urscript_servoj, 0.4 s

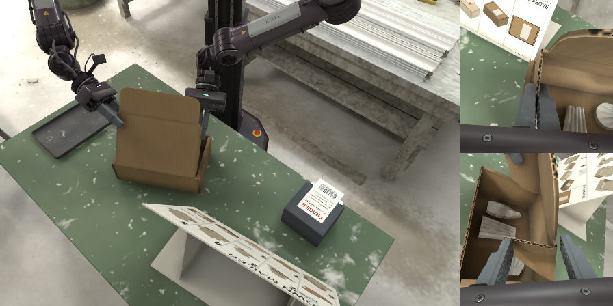R joints 80 54 -120 86 3 29 27, 573 -140 987, 33 82 -47, 82 0 57, 54. L joints 77 28 -116 103 -25 -70 143, 555 70 961, 82 5 -57, 11 -99 7, 2. Torso joints 850. Base. Camera 1128 254 1690, -59 -10 -80, -21 98 3
servoj([1.3912, 0.9428, -2.0860, 1.5006, 0.0597, 0.5087, 0.4793]) # right
rq_move(131) # right
servoj([1.3357, 0.4934, -2.0231, 1.7931, -0.4372, -1.2188, 2.4966]) # left
rq_move(250) # left
set_torso([0.850])
set_base([0.000, 0.000, 0.0000])

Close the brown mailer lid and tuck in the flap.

servoj([1.3990, 0.9225, -2.0733, 1.4881, 0.0441, 0.4966, 0.4927]) # right
rq_move(217) # right
servoj([1.3387, 0.4983, -2.0231, 1.7971, -0.4362, -1.1999, 2.4973]) # left
rq_move(255) # left
